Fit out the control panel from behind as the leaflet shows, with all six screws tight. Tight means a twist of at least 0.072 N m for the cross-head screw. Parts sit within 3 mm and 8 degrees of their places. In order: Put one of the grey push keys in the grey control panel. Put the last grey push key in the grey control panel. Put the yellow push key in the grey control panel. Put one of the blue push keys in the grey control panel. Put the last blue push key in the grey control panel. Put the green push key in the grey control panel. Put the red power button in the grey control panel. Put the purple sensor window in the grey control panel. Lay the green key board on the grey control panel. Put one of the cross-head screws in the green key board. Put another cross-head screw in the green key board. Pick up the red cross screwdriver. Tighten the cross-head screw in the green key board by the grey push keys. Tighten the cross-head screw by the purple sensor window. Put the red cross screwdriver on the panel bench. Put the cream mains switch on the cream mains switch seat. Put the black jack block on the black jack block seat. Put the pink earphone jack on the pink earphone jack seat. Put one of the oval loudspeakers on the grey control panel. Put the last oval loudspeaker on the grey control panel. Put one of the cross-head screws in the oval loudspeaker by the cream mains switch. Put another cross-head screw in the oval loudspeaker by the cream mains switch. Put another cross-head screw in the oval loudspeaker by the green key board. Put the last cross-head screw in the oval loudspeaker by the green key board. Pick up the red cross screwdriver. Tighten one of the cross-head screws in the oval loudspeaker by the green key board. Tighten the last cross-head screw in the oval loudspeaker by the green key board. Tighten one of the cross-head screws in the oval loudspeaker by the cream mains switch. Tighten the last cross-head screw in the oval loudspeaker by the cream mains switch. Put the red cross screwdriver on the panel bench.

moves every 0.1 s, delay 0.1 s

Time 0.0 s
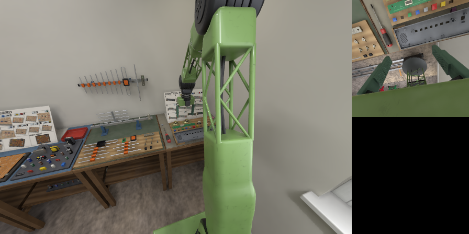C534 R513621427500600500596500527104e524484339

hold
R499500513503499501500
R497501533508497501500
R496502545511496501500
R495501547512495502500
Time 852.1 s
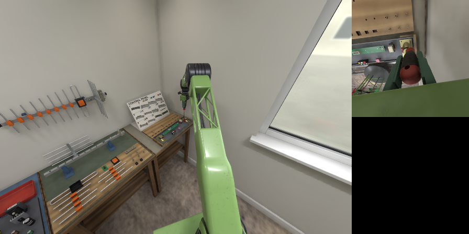C534 R519654515500600500555500584032e525543409

hold
hold
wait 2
R500502500
hold
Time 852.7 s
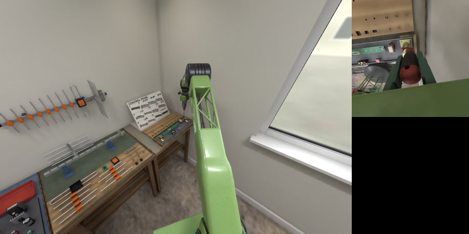C534 R519654515500600501555500584032e525543409

R500503500
R500504500
hold
R500504500500502500500
R500504500500511500500
R500504500500521500500
R500504500500525500500
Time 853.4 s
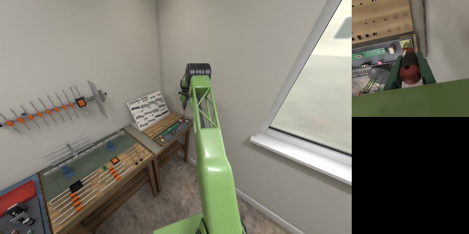C534 R519654515500600501568500573032e525543409

R500504500500526500500
R500504500500526500500
R500504500500526500500
R500505500500527500500
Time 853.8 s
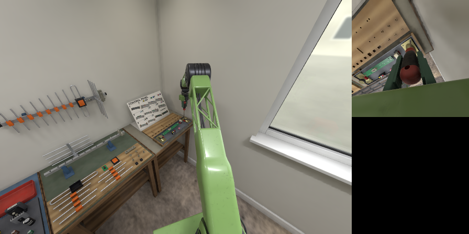C534 R519654515500600501589499546032e525543409

R500504501499527500500
R500504501499526500500
R500504500500526500500
R500504499501526500500
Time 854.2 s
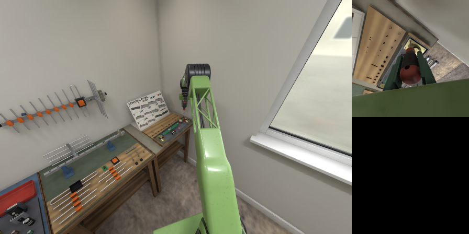C534 R519654515500600500600500502032e525544409

R500504500500526500500
R500505500500527500500
R500505500500527500500
R501504500500526501500
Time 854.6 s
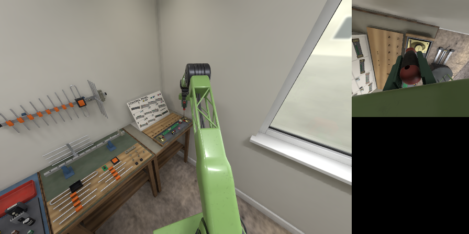C534 R519654515501600501593500463032e525543409

R501504500500526501500
R500504500500526500500
R499504500500526499500
R500505500500527500500
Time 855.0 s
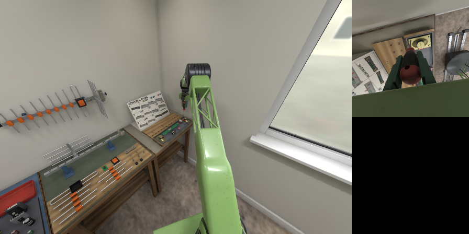C534 R519654515501600501571500430032e525543409

R501504500500527501500
R501504501499526501500
R500504499500526500500
R500505500500526500500
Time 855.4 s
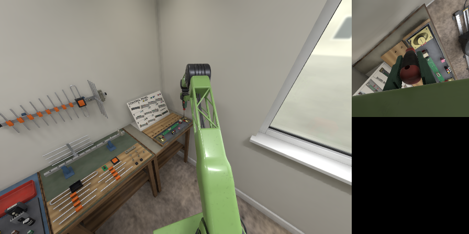C534 R520654515500600500538500408032e525543409

R500504500500526500500
R500504501499527500500
R500505500500527500500
R500504500500526500500
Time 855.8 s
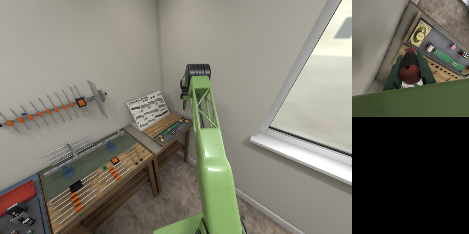C534 R520654515501600500499500400032e525544410

R500504500500526500500
R500505500500526500500
R500505500500526500500
R500505500500527500500
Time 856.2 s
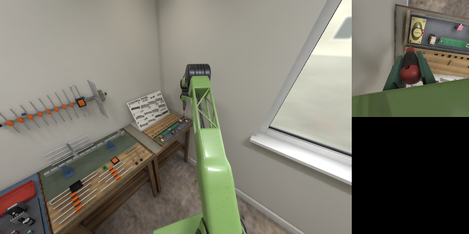C534 R520654515500600500460500408032e525544410

R500504500500525500500
R500500499
R500499500500501500500
R500499499500497500500
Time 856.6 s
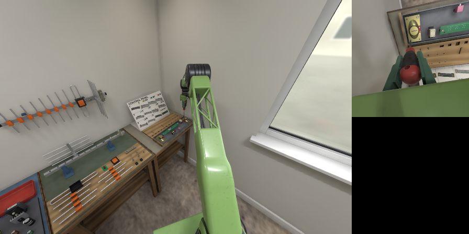C534 R520654515500600500442500418032e525544409

R500499499500496500500
hold
R500498500
R500498501
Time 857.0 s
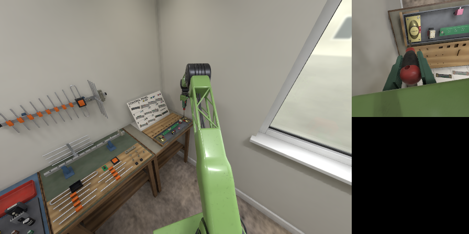C534 R520653514500600500445500416032e525544409

R500497500
hold
hold
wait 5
R500499500500491500500
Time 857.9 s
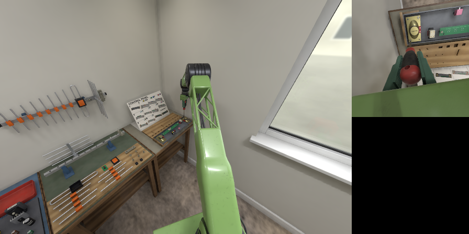C534 R520653515500600500445500416032e525543409

R500499500500475500500
R500500500500464500500
R500500500500461500500
R500500500500461500500
